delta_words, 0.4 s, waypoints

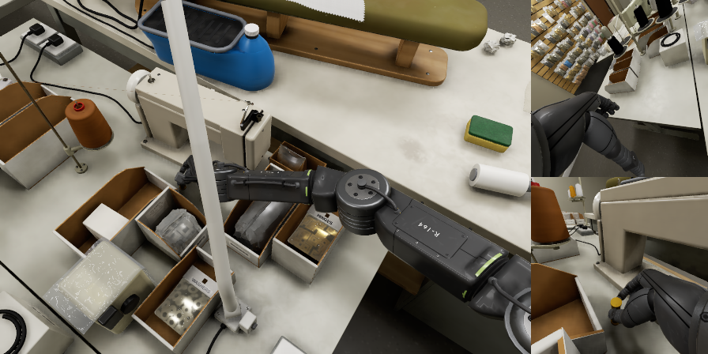R -202 791 507, -63 78 -1, -2 0 100, 3, tips 13 29 104, 13 52 106, 5 37 57, -8 34 51, -18 34 45. L -71 540 -183, 0 100 0, 98 0 18, 81, tips 13 10 103, 18 -89 104, 3 -89 105, -11 -90 102, -24 -88 86. Camera 835, 1 84 54, 100 -2 0

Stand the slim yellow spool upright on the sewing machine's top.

R right 1 up 22 near 2 close 3t501508498i501492498m500500500r500500500l500500500 L right 0 tipaway 0
